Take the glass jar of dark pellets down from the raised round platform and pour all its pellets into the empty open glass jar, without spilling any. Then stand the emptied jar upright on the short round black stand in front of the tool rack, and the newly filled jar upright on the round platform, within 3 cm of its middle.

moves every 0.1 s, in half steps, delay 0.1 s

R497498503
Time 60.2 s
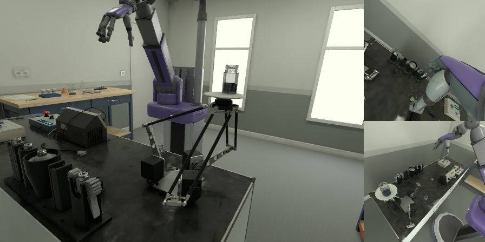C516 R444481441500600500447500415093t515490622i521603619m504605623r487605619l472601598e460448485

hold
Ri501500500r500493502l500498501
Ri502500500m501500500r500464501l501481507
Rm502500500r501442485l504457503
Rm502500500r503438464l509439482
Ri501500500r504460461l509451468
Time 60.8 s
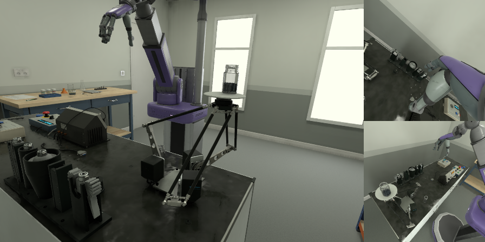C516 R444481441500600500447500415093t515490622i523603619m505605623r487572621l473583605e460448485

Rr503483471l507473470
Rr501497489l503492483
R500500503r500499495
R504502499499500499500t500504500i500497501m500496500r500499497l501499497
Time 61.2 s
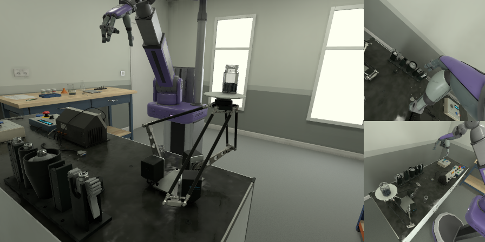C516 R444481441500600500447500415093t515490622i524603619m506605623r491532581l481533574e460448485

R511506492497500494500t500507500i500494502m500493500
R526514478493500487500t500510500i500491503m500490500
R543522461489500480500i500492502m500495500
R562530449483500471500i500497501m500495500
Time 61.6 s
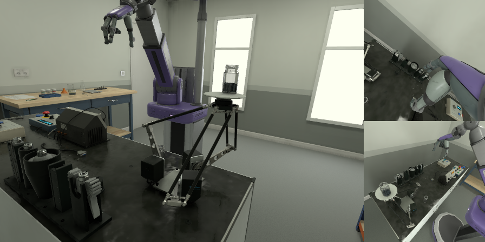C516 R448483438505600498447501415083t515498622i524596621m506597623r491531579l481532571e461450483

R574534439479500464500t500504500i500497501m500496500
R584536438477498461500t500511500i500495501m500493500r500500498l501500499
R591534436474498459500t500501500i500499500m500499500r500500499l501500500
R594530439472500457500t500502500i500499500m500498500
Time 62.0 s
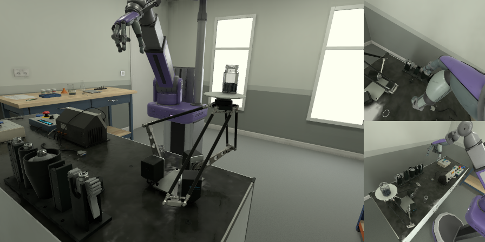C516 R461489427523596487447502415074t515504622i524592622m506592623r491531578l482532570e464456479

R596528441471500456500t500496500i500501500m500501500
R597524442471500456500
R597522442471500456500
R598522443471502456500
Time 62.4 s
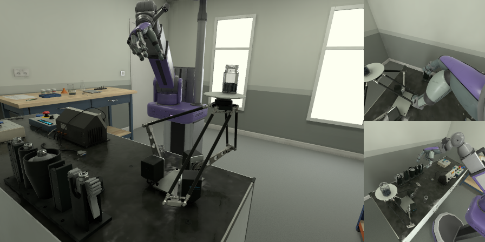C516 R480494415548583472448501414073t515504622i524592622m506592623r491531578l482532570e470467476

R601522443471502456500
R600522445471502456500
R600522445471502456500
R597522448472502457500
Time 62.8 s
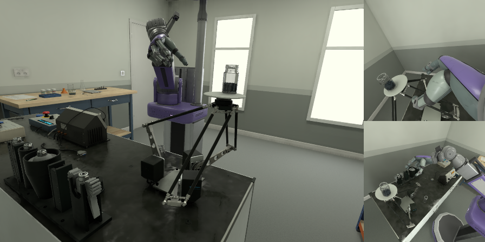C516 R500498403568561459448501415074t515503622i524591622m506592623r491531578l482532570e478481472

R588518453475502463500
R567514466481502471500
R544508477486502480500
R523504489492500489500
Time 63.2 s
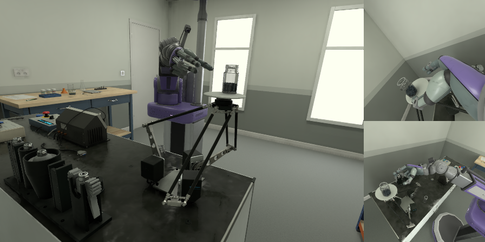C516 R517501393579536451447500415074t515503622i524591622m506592623r491531578l482532570e489494467

R510500496496500493500
R503498500
hold
hold
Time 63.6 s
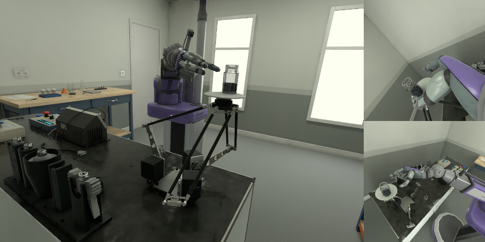C516 R521502392581530449447500415074t515503622i524591622m506592623r491531578l482532570e491497465

hold
hold
hold
R497496506
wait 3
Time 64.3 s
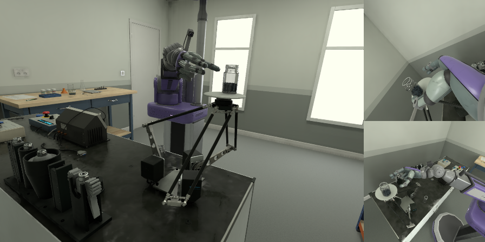C516 R521501392581530449447500415074t515503622i524591622m506592623r491531578l482532570e491497466

R499498501
R501500499
R509502494
R517506489
R527510485
R534512478
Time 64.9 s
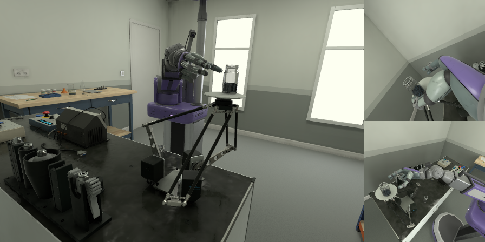C516 R524503390581529449447500415074t515503622i524591622m506592623r491531578l482532570e494498463

R540514475
R539514477
R533512479499500501500
R523508486
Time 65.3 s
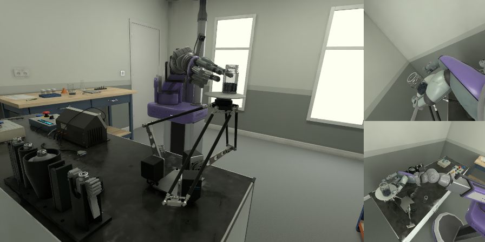C516 R530505385581530449447500415074t515503622i524591622m506592623r491531578l482532570e499500460

R516504490
R506502497
hold
hold
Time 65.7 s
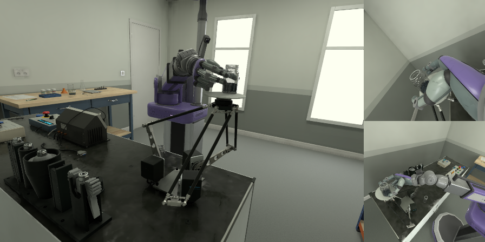C516 R533507383581530449447499415074t515503622i524591622m506592623r491531578l482532570e502501457

hold
Rt500504500i500496501m500497500
Rt500505500i500495501m500495500
Rt500505500
Rt500503500m500495500
Rt500502500i500499500m500495500
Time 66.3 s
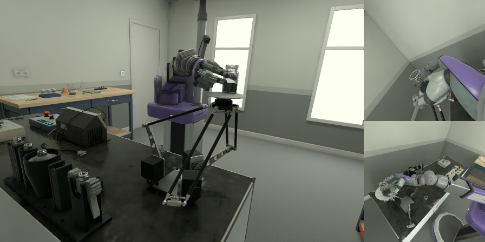C516 R533507383581530449447499415065t515507622i524587623m506588623r491531578l482532570e502501457

Rt500502500m500495500
Rt500503500i500498500m500495500
Rt500503500i500497500m500495500
Rt500503500m500495500
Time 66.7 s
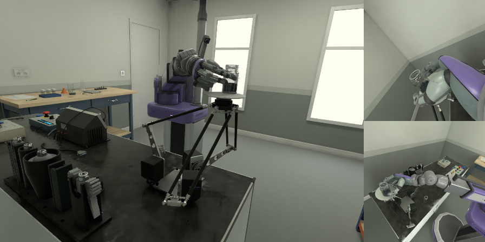C516 R533507383581530449447499415059t515510622i524586623m506582623r491531578l482532570e502501457

Rt500503500i500498500m500495500
Rt500503500i500498500m500495500
Rt500503500i500498500m500495500
Rt500504500m500495500
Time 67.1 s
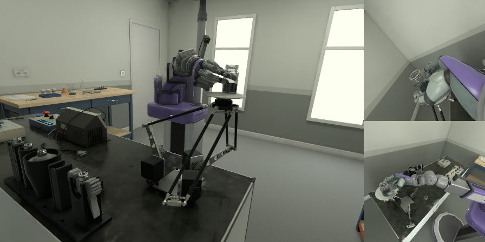C516 R533507383581530449447499415051t515513622i524583623m506576623r491531578l482532570e502501457

Ri500498500m500495500
Rt500503500m500495500
Rt500503500i500498500m500495500
Rt500503500m501494500
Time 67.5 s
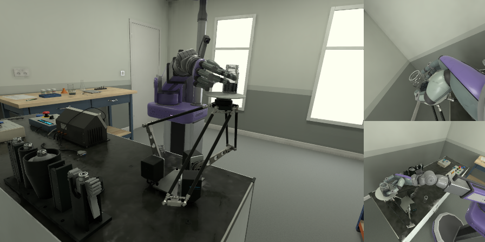C516 R533507383581530449447499415043t515517622i524580623m506570623r491531578l482532570e502501457

Rt500499500m501500500
Ri500498500
hold
hold
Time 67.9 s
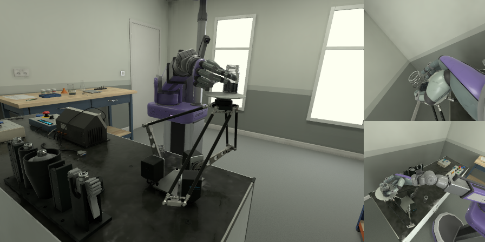C516 R533507383581530449447499415043t515516622i524578623m507569623r491531578l482532570e502501457

R497492503i500498500
R496486507501500499500i500494500
R487476518506498497500i500493500
R477470534513494496500i500492500
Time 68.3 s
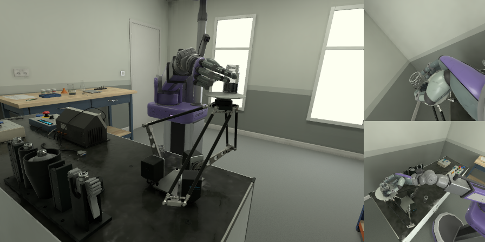C516 R533505384581530450447500415041t515516622i524574623m507569623r491531578l482532570e502500457

R460470556521490496500i500492500
R447478574528486495500i500492500
R434496587533484493500i500492499
R429514591537484492500i500493499
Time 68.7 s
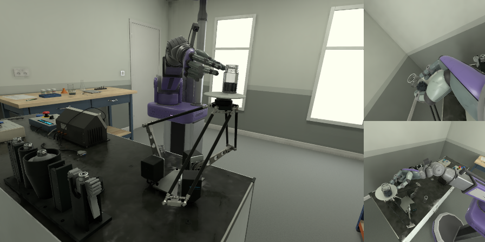C516 R525501395585534459453514413036t515516622i524565623m507569623r491531578l482532570e494493463

R429532591538482493500i500495499
R434548587538482493500
R435564582537482495500i500497500
R437574578535482493500i500499500
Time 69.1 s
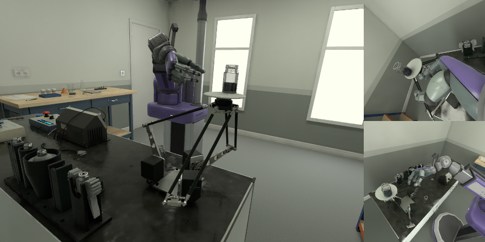C516 R513508412590537477463537415033t515516622i524558622m507569623r491531578l482532570e479491472

R438582574535482493500i500499500
R441586571533482493500i500497499
R444588568531482495500i500496499
R445592567530482493500
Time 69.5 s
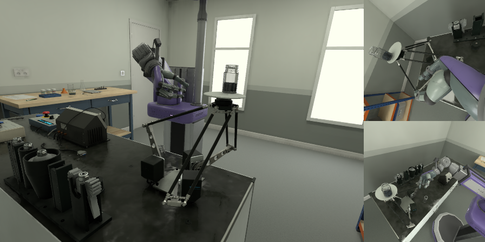C516 R502524426593536494474556422031t515516622i524556621m507569623r491531578l482532570e466498476

R448594564530484493500i500498500
R450598563528486495500t500510499m499496499
R452600560527488496500t501522495i498494498m499490497r500499496l501500498
R455602557524490496500t500505500i500498500m500496500r500500499l500501501
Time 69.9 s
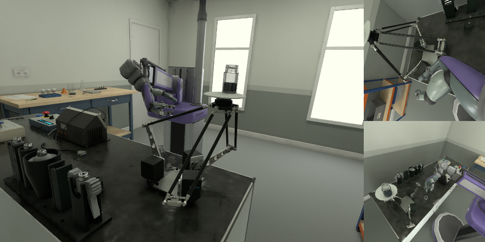C516 R492541438595531509484571431025t515521622i524553621m506567623r491531578l482532570e456511479

R460598550521492496500t499502501m500496501r500500501
R464594543520492497500t499499502m500498501r500500501
R470588535517494497500t500504500m500495500
R477580528514496497500t500506500m500495500
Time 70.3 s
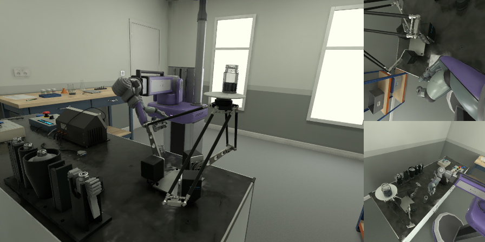C516 R485560448595526518490580441014t515528622i524551620m506561623r491531578l481532571e448526482

R483570522511498497500t500506500m500495500
R487562518514502497500t500506500m500495500
R493548513517506497500t500506500m500495500
R497536508524512496500t500505500m500495500
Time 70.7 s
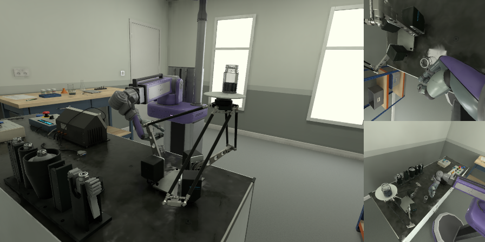C516 R482573451596521520492585449003t515535622i524551620m506555623r491531578l481532571e444537482

R503518506527516496500t500505500
R506510503533518493500t500505500
R508502500534520492500t500505500
R507502499534520492500t500504499i500498500m500498499l501500500
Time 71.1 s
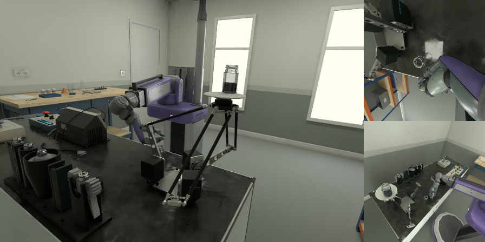C516 R483577452598513512491595469000t515541622i524552620m506551623r491531578l481532571e444542481

R507500499531520492500t502515493i498493497m499492496r500499496l501499498
R506500500527516490500t503525487i496488495m499487493l502499496
R503500500520512492500t504527484i496487494m498486491r500499496
R501500501513508496500m499487492r500499496l502500496
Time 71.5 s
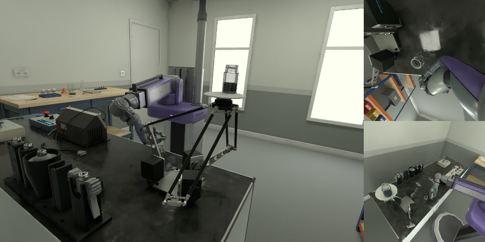C516 R484577451600507504494599487000t515544621i522551620m505548622r491531576l482531568e445543480

R500498500t505525486r500499496l502499496
Rm499489493r500499496l501499496
R499498501500500500500r500499496l501499496
Rr500499496l501500496
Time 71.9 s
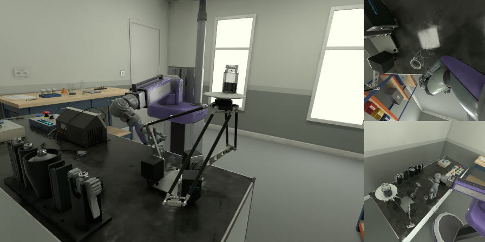C516 R485577451600506501494599491000t515545621i522551620m506548621r492529572l483530563e445543480

Rr500499496
Rt504524486r500499496l500500498
Rr500500496l500500498
Rr500500496
Rl500501499
R500492503t503519489i499490496m500493496r500500499l500501501
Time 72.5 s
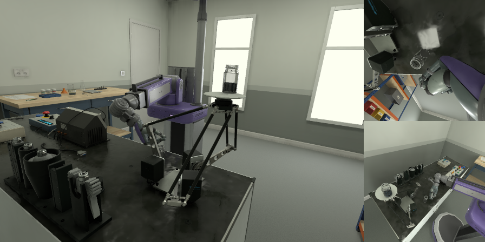C516 R485577451600506501494599491000t515545621i522551620m505547621r492528566l483530557e445543480

R501480504499498501500t501496499i502510502m501513502r500500503l500500502
R504460504494496506500t500469503i502527504m501535503r499502510l500500508
R507436502490494510500t500460503i501534503m501539502r499502508l499501512
R513412493483494514500t499463502i500531500m501528500
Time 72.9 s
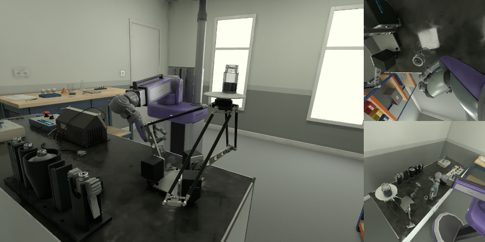C516 R485572451600508503492599489021t515532622i525567623m506569624r492529572l483531562e445540480

R519394482476494515500t499478499i499518498m500516498r500501503
R523388469467494518500t500492499m500507499r500501503
R527392459460496516500t502497499l501501502
R530400451456500515500t500500499
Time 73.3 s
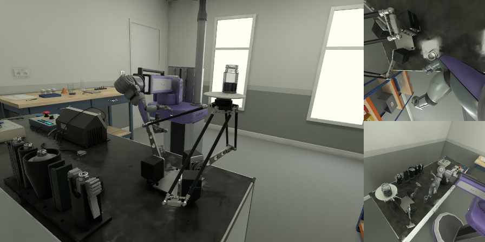C516 R489554447598520504482594472074t515503623i524591622m506591623r491531577l482532569e451523480

R533406445453502512500
R535412441452504513500t499500500
R535418438450506512500l500500501
R535422438450508512500
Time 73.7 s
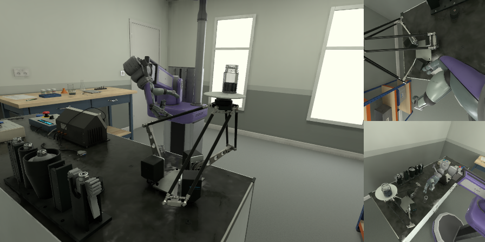C516 R495537436595531496472579446074t515503622i524592622m506592623r491531578l482532570e458509480

R535426438452508511500
R536428434449508511500
R538428433449508511500
R539430431449508511500
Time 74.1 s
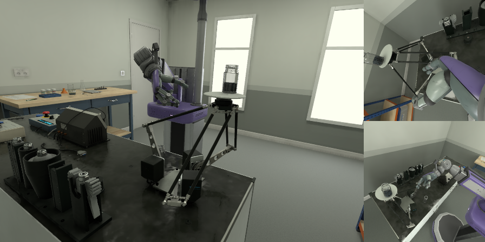C516 R502524423592535482464556425074t515503622i524592622m506592623r491531578l482532570e467501479

R542432428452508511500
R546436421452508511500
R552438416452506511500
R554446420455506511500
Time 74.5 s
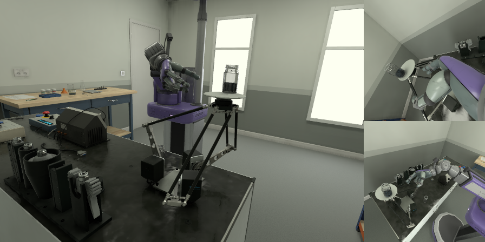C516 R510511408588534468458528414074t515503622i524592622m506592623r491531578l482532570e476497475

R552454424459504509500
R542466440467504507500
R529478458477502502500
R516488479487502501500
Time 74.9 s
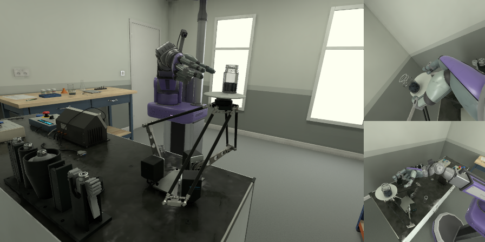C516 R520503394586530458455503411074t515503622i524592622m506592623r491531578l482532570e487497464

R506494492
R501496499497502500500
R500498500
hold
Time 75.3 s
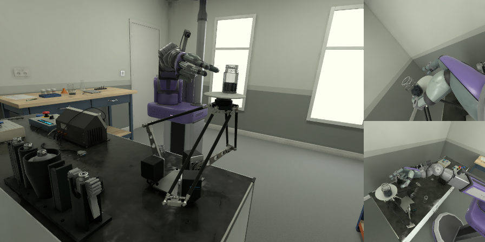C516 R521502392585530457455500411074t515503622i524592622m506592623r491531578l482532570e488498463

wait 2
R503500500
R509502497
R518504493
R527506488
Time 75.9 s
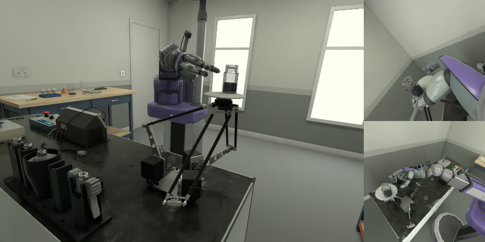C516 R522503392585529456454500411074t515503622i524592622m506592623r491531578l482532570e489498463

R534510484
R538512479
R538512479
R534510484
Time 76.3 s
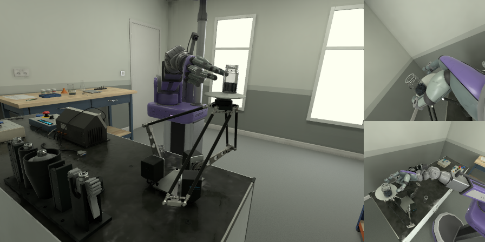C516 R528505388585529457454500411074t515503622i524592622m506592623r491531578l482532570e494500460

R526506489
R514504495
R506500497
R501498501
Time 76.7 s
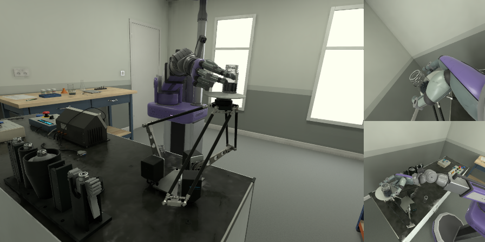C516 R534507385585529456454500411074t515503622i524592622m506592623r491531578l482532570e499501457

hold
hold
Rt500504500i500496501m500496500
Rt500505500i500495501m500495500
Rt500505500m500495500
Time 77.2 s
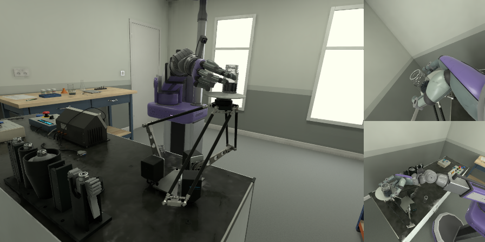C516 R534507385585529456454500411073t515503622i524591622m506591623r491531578l482532570e499501457

Ri500497500m500495500
Rt500502500m500495500
Rt500502500i500497500m500495500
Rt500503500i500496500m500495500
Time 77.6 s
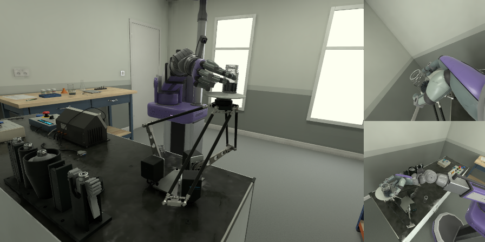C516 R534507385585529456454500411062t515508622i524586623m506585623r491531578l482532570e499501457

Rt500503500i500495500m500495500
Rt500504500m500495500
Ri500496500m500495500
Rt500504500i500496500m500495500
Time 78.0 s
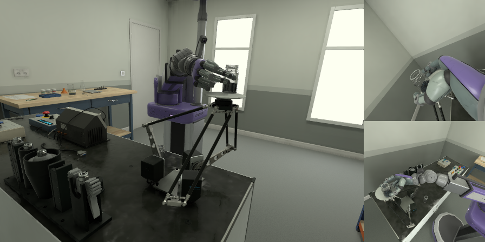C516 R534507385585529456454500411053t515512622i524581623m506579623r491531578l482532570e499501457

Rt500503500i500496500m500495500
Rt500504500i500496500m500495500
Ri500495500m500495500
Rt500504500i500494500m500495500
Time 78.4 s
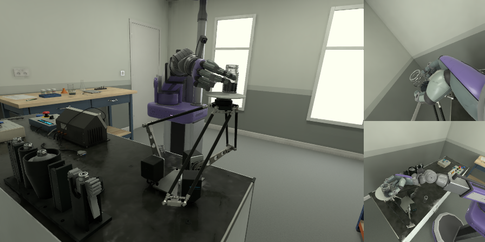C516 R534507385585529456454500411044t515516622i524577623m506573623r491531578l482532570e499501457

Ri500494500m500495500
Rt500499500i500494500m501500500
Ri500494500
Ri500494500
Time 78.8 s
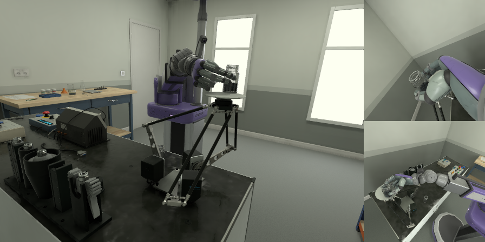C516 R534507385585529456454500411038t515517622i524570623m506570624r491531578l482532570e499501457

Rt500503500i500498500m500498500
Rt501516497i499495499m499492498r500499498l501500499
Rt502528493i498489497m499487496r500499496l501499497
Rt503534489i498484495m499485494l502499496
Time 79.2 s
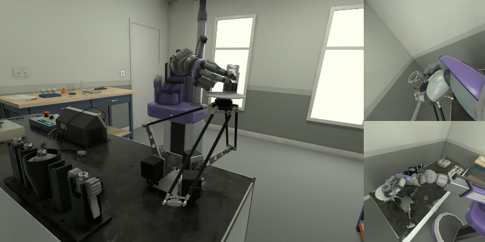C516 R534507385585529456454500411035t515518622i524567623m506568623r491531578l482532570e499501457

Rt503531490m499485494r500499496l502499496
Rt503532489i498482495m499483493r500499496l502500496
Ri498483496r500499496l501500496
Rr500499496l501499496
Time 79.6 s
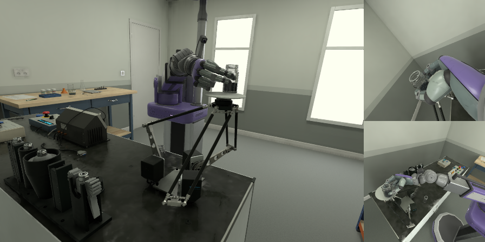C516 R534507385585529456454500411033t515519622i524566623m506568623r492530573l483531564e499501457

R497494503m500484494r500499496l501499496
R497488506r500499496l501500497
R488478517504498499500r500499496l500500498
R478472532511494497500r500499496l500501498
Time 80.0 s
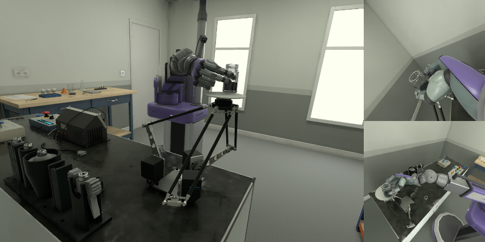C516 R534506385585529456454500411033t515519622i524566623m506568623r492529570l484530560e499501457

R460472553520492495500
R447478571526490495500r500500496l500501499
R435494585533488496500t503534488i497482495m499482493l500500499
R429512591537486495500
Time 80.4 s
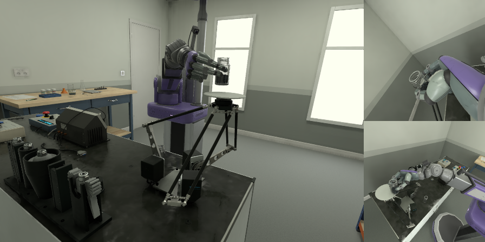C516 R526502396588532465459513410033t515519622i525566623m507568623r492528566l483531557e489492465

R428534589540484495500
R431550587540484495500
R434564581538484496500
R437572578537484495500
